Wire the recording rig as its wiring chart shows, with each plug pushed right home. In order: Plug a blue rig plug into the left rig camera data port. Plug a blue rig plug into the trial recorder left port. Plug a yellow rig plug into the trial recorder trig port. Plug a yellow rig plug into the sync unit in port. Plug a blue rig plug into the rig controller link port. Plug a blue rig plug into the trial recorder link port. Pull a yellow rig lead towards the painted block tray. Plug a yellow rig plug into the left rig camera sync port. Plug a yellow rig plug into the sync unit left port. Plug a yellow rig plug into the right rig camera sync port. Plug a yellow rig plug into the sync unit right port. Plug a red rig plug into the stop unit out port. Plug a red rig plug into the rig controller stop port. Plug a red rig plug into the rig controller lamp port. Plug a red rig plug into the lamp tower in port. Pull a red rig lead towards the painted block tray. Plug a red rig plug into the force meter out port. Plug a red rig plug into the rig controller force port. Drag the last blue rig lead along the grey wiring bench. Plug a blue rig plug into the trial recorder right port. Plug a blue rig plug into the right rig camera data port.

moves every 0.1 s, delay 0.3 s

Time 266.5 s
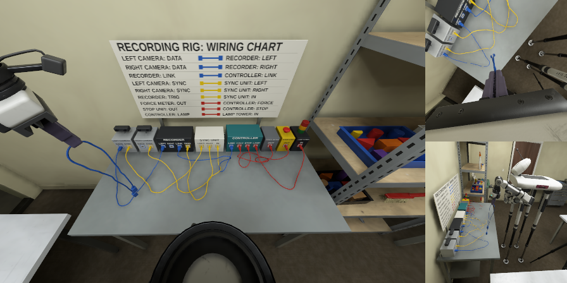C546 R424557307511599513577500436002e423542220 E500546

hold
hold
hold
hold
hold
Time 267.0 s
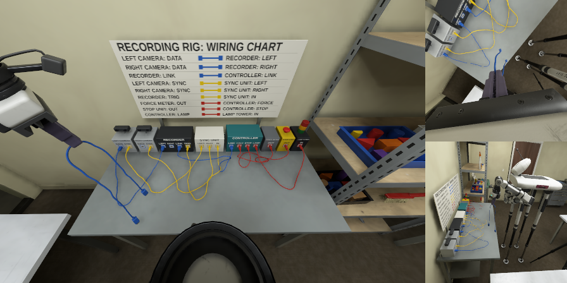C546 R424557307511599513577500436002e423542220 E500546

hold
hold
hold
hold
hold
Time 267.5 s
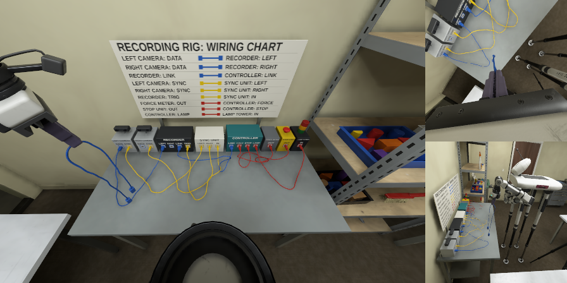C546 R424557307511599513577500436002e423542220 E500546

hold
hold
hold
hold
hold
